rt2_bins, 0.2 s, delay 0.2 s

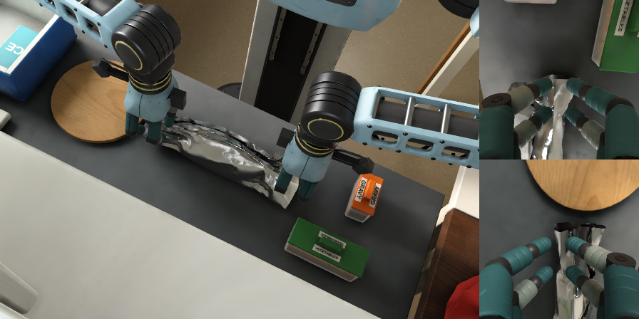R 364 -116 81, 0 0 -100, -100 -8 0, 14, tips 19 -16 131, 19 15 131, -19 15 131, -19 -15 131. L 342 131 80, -1 0 -100, 100 8 0, 14, tips 18 15 131, 19 -15 131, -19 -15 131, -19 15 131. Base. Camera 721 120 834, -43 -10 -90, -42 90 11

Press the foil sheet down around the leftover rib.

0 129 128 129 128 128 128 221 128 128 128 128 128 128 128 128 128 128 128 128 129 128 129 128 128 128 223 128 128 128 128 128 128 128 128 128 128 128 128 128 128 128
